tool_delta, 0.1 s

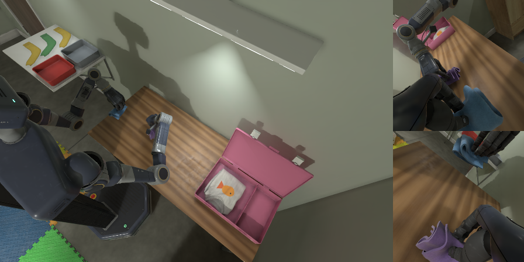R -220 1097 634, 0 100 0, -75 0 66, 10, tips 14 27 125, 20 52 126, 4 53 126, -13 48 122, -28 49 109. L -431 998 707, 0 100 0, -81 0 59, 9, tips 14 -27 125, 17 -50 125, 3 -51 127, -12 -48 122, -28 -49 109. Base. Camera 1161, 5 87 49, 100 -6 0

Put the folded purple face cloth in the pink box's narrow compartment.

R500500495500500500490t503526492i500485494m500491496r500499499l500500500 L500500500500500500491t503472491i503514494m502510495r500501500l500499500 B500500500
